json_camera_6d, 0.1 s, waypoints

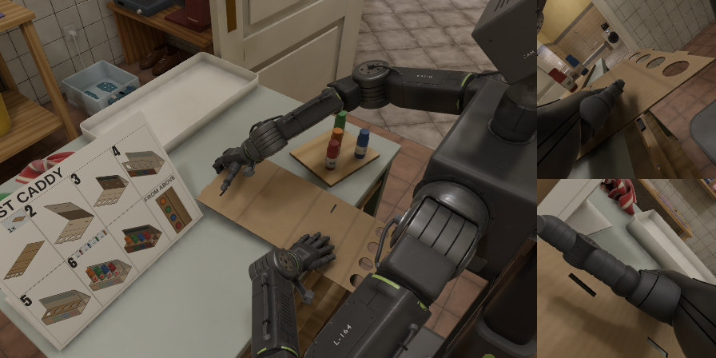R -91 2 1126, -1 69 72, -86 -37 35, 51, tips 103 6 29, 19 68 88, 4 71 93, -11 66 89, -33 100 74. L 96 217 990, 13 59 80, -59 69 -41, 23, tips 46 -87 62, 26 -116 86, 6 -130 84, -16 -125 78, -33 -103 71. Base. Camera 838, 1 -69 -72
{"right": {"position": [-0.091, 0.002, 1.126], "rotation": [-0.509, 0.616, -0.601, -0.861, -0.375, 0.345], "gripper": 0.051, "thumb": [0.103, 0.006, 0.029], "index": [0.019, 0.068, 0.088], "middle": [0.004, 0.071, 0.093], "ring": [-0.011, 0.066, 0.089], "little": [-0.033, 0.100, 0.074]}, "left": {"position": [0.096, 0.217, 0.990], "rotation": [0.798, 0.418, -0.435, -0.589, 0.694, -0.414], "gripper": 0.023, "thumb": [0.046, -0.087, 0.062], "index": [0.026, -0.116, 0.086], "middle": [0.006, -0.130, 0.084], "ring": [-0.016, -0.125, 0.078], "little": [-0.033, -0.103, 0.071]}, "base": [0.000, 0.000, 0.000]}

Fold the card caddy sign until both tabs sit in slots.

{"right": {"position": [-0.094, -0.002, 1.131], "rotation": [-0.510, 0.615, -0.601, -0.860, -0.377, 0.344], "gripper": 0.050, "thumb": [0.103, 0.006, 0.029], "index": [0.019, 0.068, 0.089], "middle": [0.004, 0.071, 0.093], "ring": [-0.011, 0.066, 0.089], "little": [-0.034, 0.101, 0.073]}, "left": {"position": [0.088, 0.215, 0.995], "rotation": [0.803, 0.415, -0.428, -0.584, 0.689, -0.428], "gripper": 0.008, "thumb": [0.046, -0.087, 0.062], "index": [0.023, -0.113, 0.090], "middle": [0.003, -0.124, 0.091], "ring": [-0.017, -0.127, 0.075], "little": [-0.033, -0.104, 0.071]}, "base": [0.001, 0.001, 0.000]}
